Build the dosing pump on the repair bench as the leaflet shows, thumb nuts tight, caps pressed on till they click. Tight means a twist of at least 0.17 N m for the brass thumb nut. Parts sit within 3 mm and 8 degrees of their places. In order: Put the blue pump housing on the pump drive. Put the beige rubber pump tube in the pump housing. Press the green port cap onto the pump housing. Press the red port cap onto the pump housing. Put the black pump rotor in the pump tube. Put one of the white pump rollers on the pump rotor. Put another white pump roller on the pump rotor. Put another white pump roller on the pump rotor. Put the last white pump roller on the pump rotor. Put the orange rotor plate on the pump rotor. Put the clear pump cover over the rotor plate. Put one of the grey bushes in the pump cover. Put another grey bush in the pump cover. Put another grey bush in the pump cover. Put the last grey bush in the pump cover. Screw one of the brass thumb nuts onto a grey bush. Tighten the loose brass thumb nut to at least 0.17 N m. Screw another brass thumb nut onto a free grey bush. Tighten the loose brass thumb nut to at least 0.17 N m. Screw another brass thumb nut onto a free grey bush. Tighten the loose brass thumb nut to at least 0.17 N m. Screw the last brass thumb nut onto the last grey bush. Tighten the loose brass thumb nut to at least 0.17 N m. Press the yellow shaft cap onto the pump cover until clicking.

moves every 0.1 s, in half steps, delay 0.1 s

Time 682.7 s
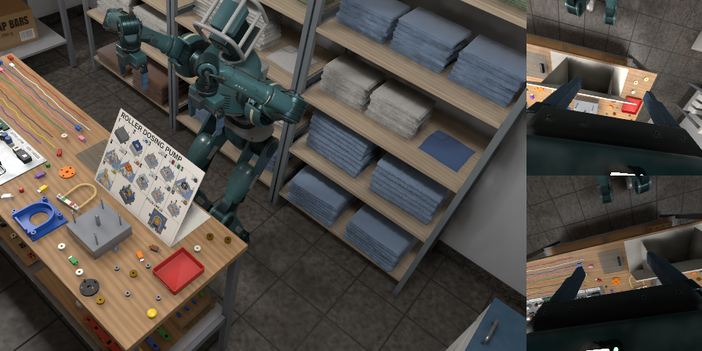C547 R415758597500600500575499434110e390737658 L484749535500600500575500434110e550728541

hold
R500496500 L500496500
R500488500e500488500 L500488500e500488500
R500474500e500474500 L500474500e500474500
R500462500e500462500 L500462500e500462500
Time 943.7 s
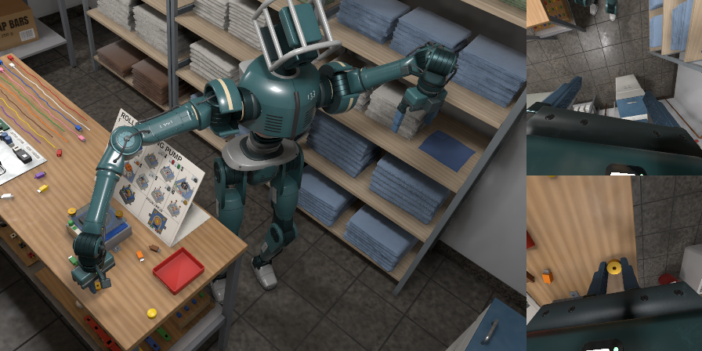C547 R414820431499600499449499414024e425736502 L633708506500600501591500540110e656687568

R484452562502412498500
R483458564502412498500
R483462568502414500500e474510577
R483466570502414500500e479514580
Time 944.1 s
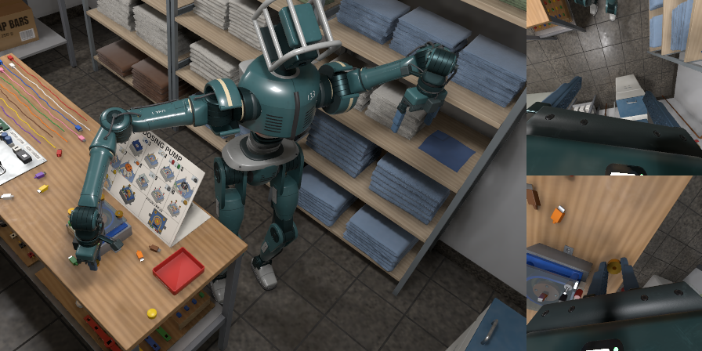C547 R411810444500600499510499401024e418737519 L633708506500600501591500540110e656687568

R480470576502414500500
R479476580502420498500
R482488574502436500500
R486500559500454500500
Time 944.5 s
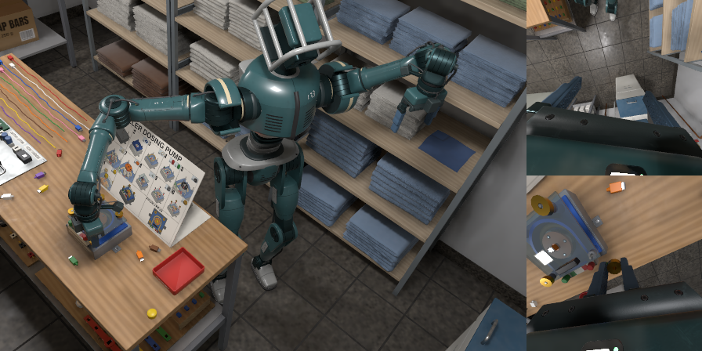C547 R407804460500600499563500423024e415739536 L633708506500600500591500540110e657687568

R491506535500474500500
Re500510512
hold
hold
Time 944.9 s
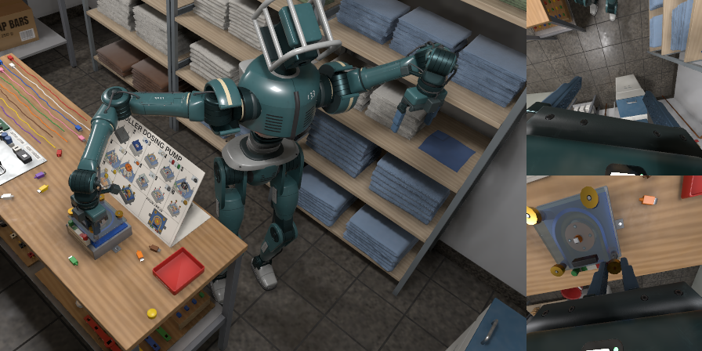C547 R405805467500600499575499434024e415740540 L633708506500600500591500540110e657687568

hold
R502504502
R504508503
R502510502
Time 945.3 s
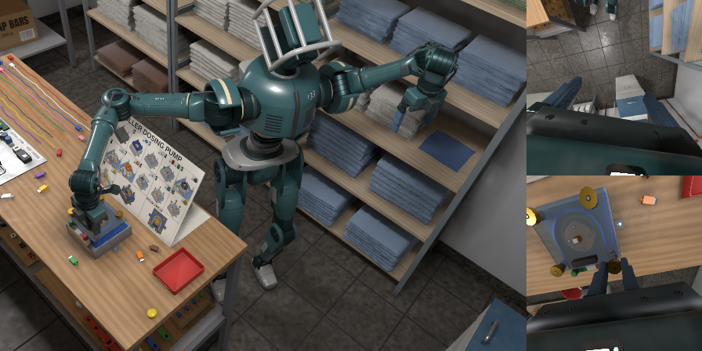C547 R406805467500600499575500434024e415740540 L633708506500600500591500540110e657687568

R500510502
R500510500
R500512500
R500512500
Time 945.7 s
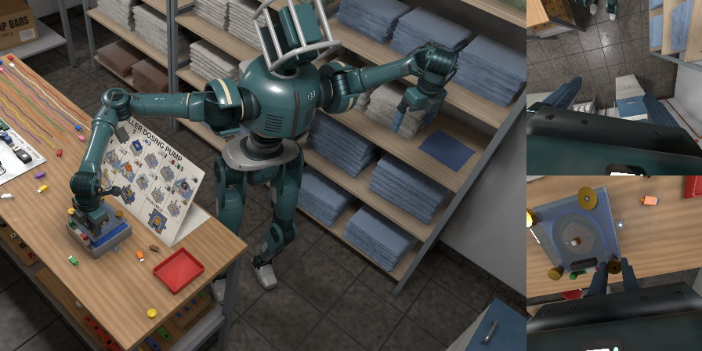C547 R406808467500600499575500434024e415740540 L633708506500600500591500540110e657687568

R500512500
R500510500
R500510500
hold
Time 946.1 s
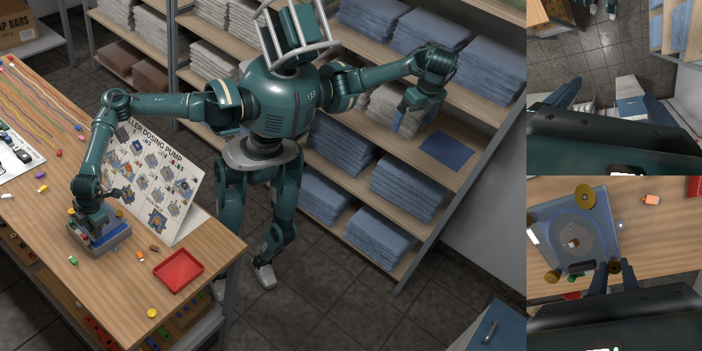C547 R406810467500600499575500434024e415740540 L633708506500600500591500540110e657687568

hold
R500502498500548500500
R500502498500598500500e500504498
R500502498498622500500
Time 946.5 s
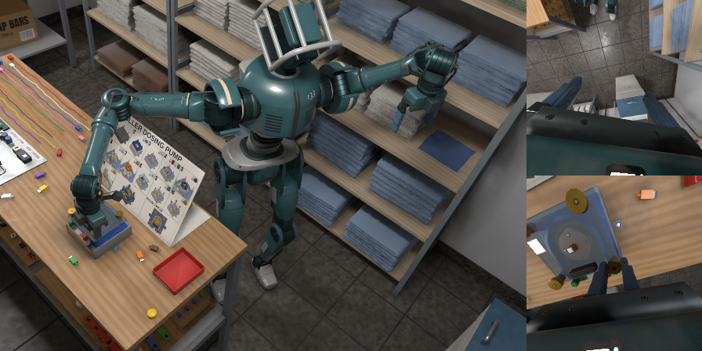C547 R406810467500600500549500413023e415740539 L633708506500600500591500540110e657687568

R500502498498624500500e500506500
R500502498498624498500
R500502498498624498500e501510504
R500502498498624500500
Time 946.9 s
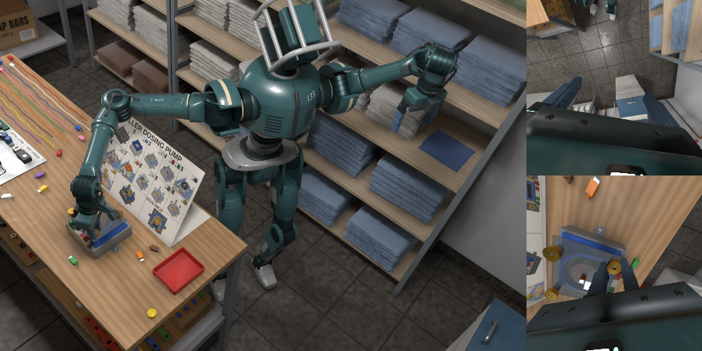C547 R406810467500600500464500407023e415741539 L633708506500600500592500540110e656687568

R500502500498624500500e500504500
R500502500498624500500
R500502500498624500500e500506500
R500500500498624500500
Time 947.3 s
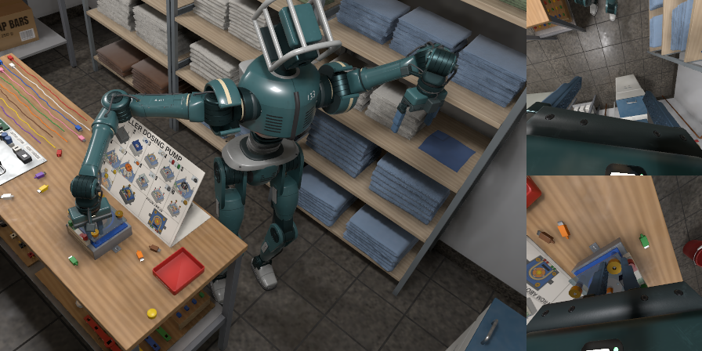C547 R405810467500600499405500470023e415741539 L633708506500600501591500540110e656687568

R500500500498624500500e501512504
R500500500500624500500
R500500500500624498500e500504498
R500500500498624498500e500504500
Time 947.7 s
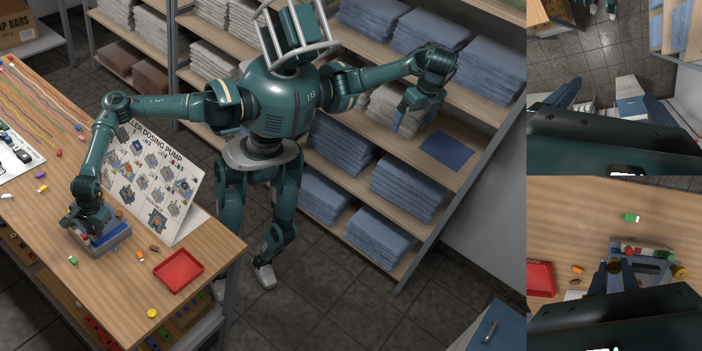C547 R405810467500600499417500555023e415742540 L633708506500600500591500540110e656687568

R500500500498624500500
R500500500498624500500e501510504
R500500500498624498500
R502500500498624498500e501510504
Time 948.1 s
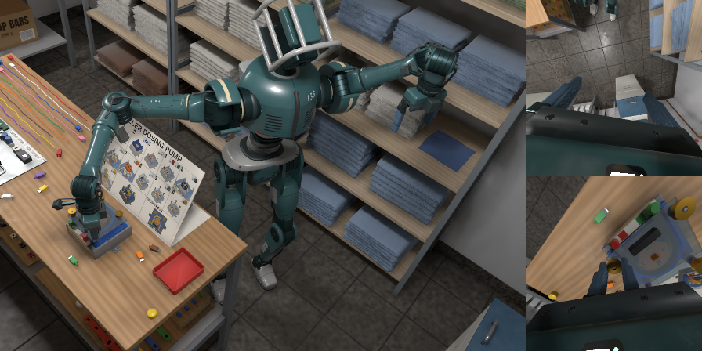C547 R405810467500600500491500600023e415744540 L633708506500600500592500540110e656687568

R502500500498624500500
R502500500498624500500e501510504
R502500500498624500500
R500500500498624500500e501508504
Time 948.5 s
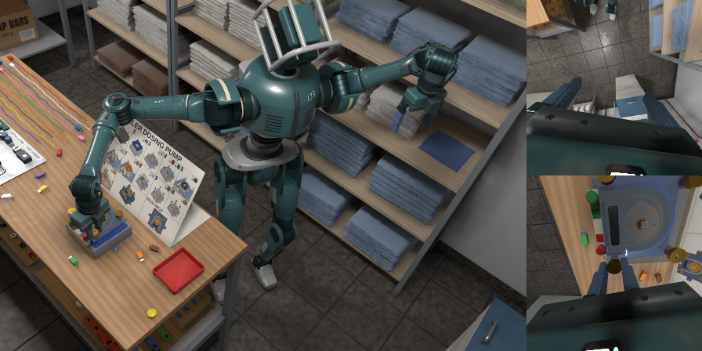C547 R405811467500600499572500570023e415745540 L633708506500600500591500540110e656687568

R500500500498616500500
R500500500498574500500
R500500498500522500515
R500500498500456500509e500504498
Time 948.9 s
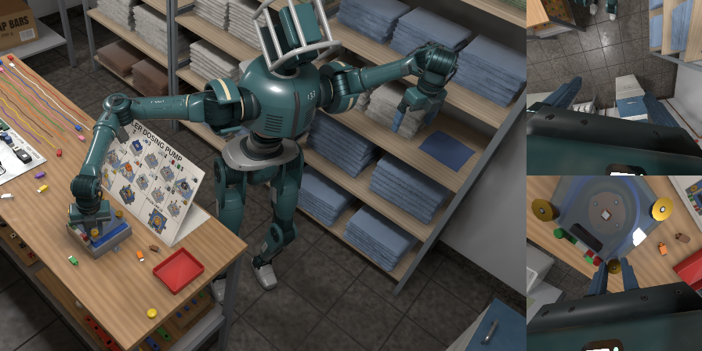C547 R406811467500600499597500524028e415745540 L633708506500600500591500540110e657687568

R500500500500408500500
R500502502500384500500e500496502
R500500500500378502500
R500500500500378502500e500498502
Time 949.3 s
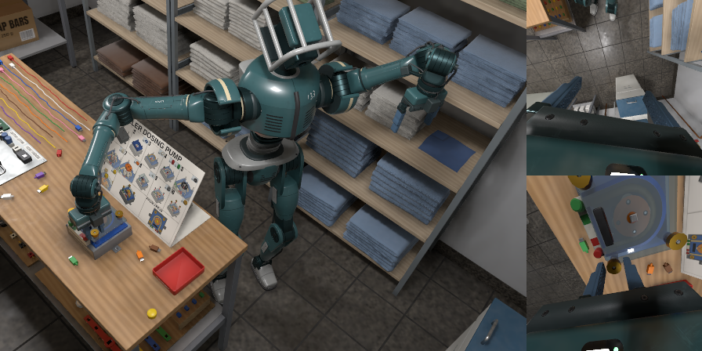C547 R405811467500600499555501583032e415744540 L633708506500600500592500540110e657687568

R500500500502378502500
R500500500502380500500e500498500
R500500498502378500500
R500500500500378500500e500496502
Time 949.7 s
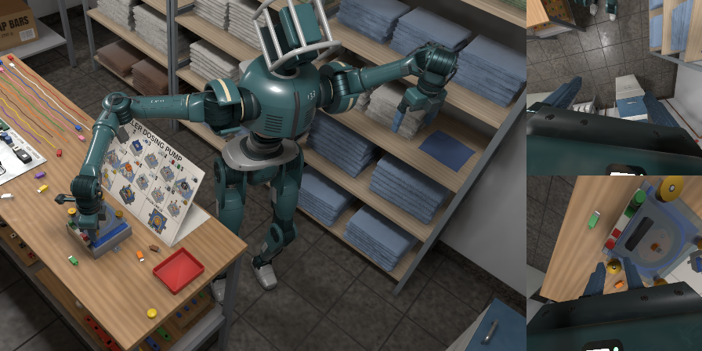C547 R406811467500600499472501596032e415743540 L633708506500600500592500540110e657687568

R500500500500378502500
R500500500500380502500e500498502
R500500500502380500500
R500500500502378500500e500498500
